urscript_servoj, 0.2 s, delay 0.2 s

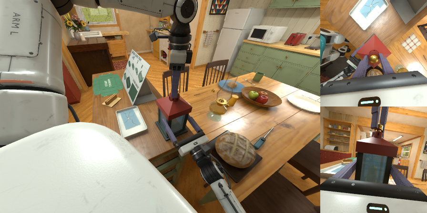R joints 29 4 -66 81 -13 12 -139, 439 259 110, 33 93 17, 94 -33 0, 112. L joints -31 139 36 98 130 -80 159, 447 286 249, 0 0 -100, 81 58 0, 43. Torso joints 404. Base. Head 45 41. Camera 130 59 500, 53 53 -66, 70 -71 0
servoj([0.5065, 0.0638, -1.1452, 1.4155, -0.2223, 0.2108, -2.4226]) # right
rq_move(32) # right
servoj([-0.5358, 2.4252, 0.6286, 1.7176, 2.2650, -1.3893, 2.7678]) # left
rq_move(168) # left
set_torso([0.404])
set_base([0.000, 0.000, 0.0000])
set_head([0.7802, 0.7218])

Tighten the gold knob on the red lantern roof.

servoj([0.5060, 0.0634, -1.1448, 1.4153, -0.2230, 0.2115, -2.4237]) # right
rq_move(46) # right
servoj([-0.5363, 2.4258, 0.6281, 1.7158, 2.2638, -1.3884, 2.7646]) # left
rq_move(213) # left
set_base([0.000, 0.000, 0.0001])
set_head([0.7786, 0.7213])
